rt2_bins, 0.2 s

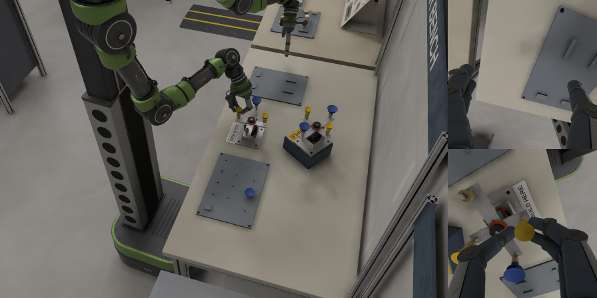R 336 171 152, -3 2 -100, -96 28 3, 15, tips 0 -16 145, 12 17 146, -12 16 147. L 393 679 141, 0 0 -100, 30 -96 0, 126, tips 0 75 146, 12 -74 146, -12 -74 146. Base. Camera 709 -1020 1374, -22 61 -76, 94 35 1

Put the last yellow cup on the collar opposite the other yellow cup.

0 128 128 128 128 128 128 218 128 123 129 128 133 129 128 133 129 128 128 128 128 128 128 0 128 128 128 128 128 128 128 128 128 128 128 128
